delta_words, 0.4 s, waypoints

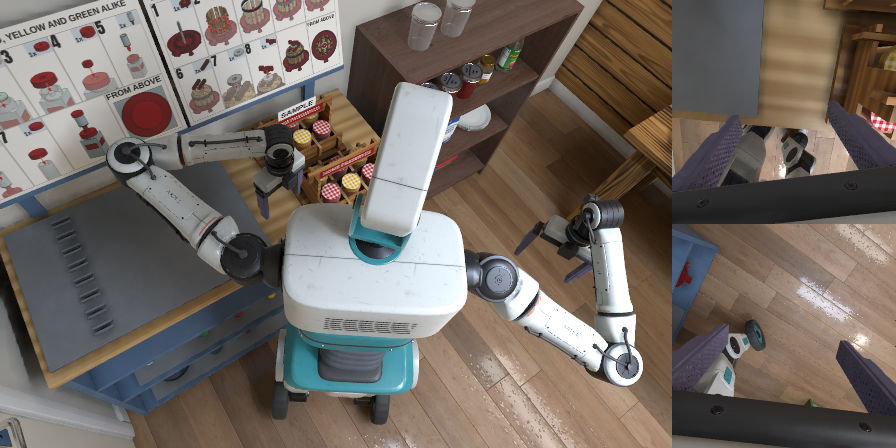R 620 1046 476, 0 100 0, 84 0 -54, 128. L -67 1057 640, -1 100 2, 69 -1 73, 102. Base. Camera 2054, 7 88 48, 100 -8 0

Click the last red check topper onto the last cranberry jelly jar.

R right 0 tipaway 0 L left 86 up 12 away 21 tipnear 3 cw 5 tipright 2 open 18
